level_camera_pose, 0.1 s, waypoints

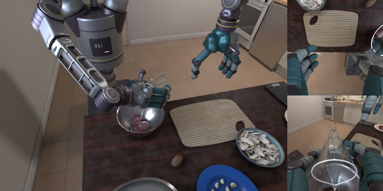R 71 626 691, 62 44 65, 73 -2 -68, 102, tips 0 -68 232, 37 46 234, 0 61 234, -37 53 234. L 350 532 721, 0 100 0, -97 0 -23, 144, tips 0 88 232, 37 -86 234, 0 -85 235, -37 -85 235. Camera 1597, 0 70 72, 100 0 0
R518657423562544565573498432102t500500500i500500500m500500500r500500500 L587633430500600500403500477144t500500500i500500500m500500500r500500500

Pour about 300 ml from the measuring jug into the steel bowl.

R519657424558554561573499432087t500523497i500490498m500488499r500486498 L587633430500600500403500477146t500501500i500499501
